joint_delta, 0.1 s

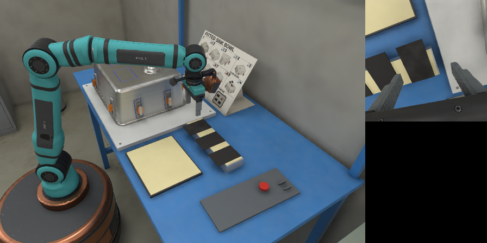R joints 43 8 87 0 84 -22, 565 -463 116, 0 1 -100, 35 94 1, 85. Base. Camera -126 -1105 794, 55 56 -63, 71 -70 0

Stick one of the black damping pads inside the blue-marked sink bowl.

R519510536497453432500 B500500500
